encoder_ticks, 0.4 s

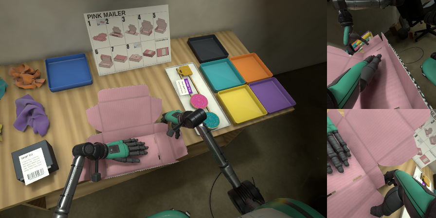R joints 22 16 -14 103 20 -85 2, 510 -169 834, -13 -4 -99, 95 29 -14, 78, tips 16 0 124, 21 93 125, 4 93 125, -13 94 122, -28 95 107. L joints 33 26 -37 81 80 -73 -68, 457 59 772, -5 -17 -98, 0 98 -17, 30, tips 55 -104 74, 27 -143 97, 4 -154 101, -18 -145 97, -40 -122 86. Torso joints 272. Base. Camera 182 103 1654, 45 -29 -84, -35 -93 13
2301,2235,1883,3219,2281,1075,2071,78,16,0,124,21,93,125,4,93,125,-13,94,122,-28,95,107,2422,2340,1632,2970,2957,1218,1272,30,55,-104,74,27,-143,97,4,-154,101,-18,-145,97,-40,-122,86,272,0,0,2048

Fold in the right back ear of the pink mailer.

2262,2261,1891,3263,2325,1077,2023,78,15,1,124,22,92,125,4,94,125,-13,94,122,-28,95,107,2433,2336,1613,2963,2927,1214,1299,14,55,-104,74,27,-143,97,1,-137,117,-18,-144,99,-40,-123,85,272,0,0,2048
